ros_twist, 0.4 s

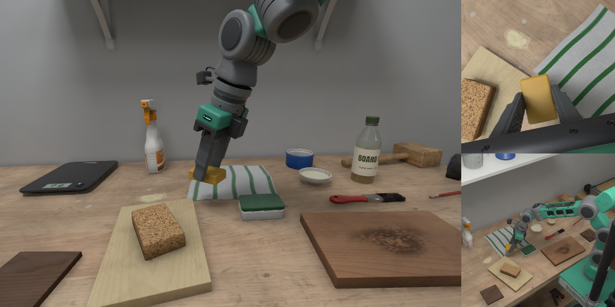R 509 291 971, 20 29 -94, 82 -57 0, 44. Camera 47 280 1150, 95 -8 -30, -9 -100 -1

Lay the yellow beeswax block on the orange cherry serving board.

twist: {linear: {x: -0.106, y: -0.196, z: -0.004}, angular: {x: -0.01, y: -0.01, z: 0.05}}
gripper: {position: 0.033}
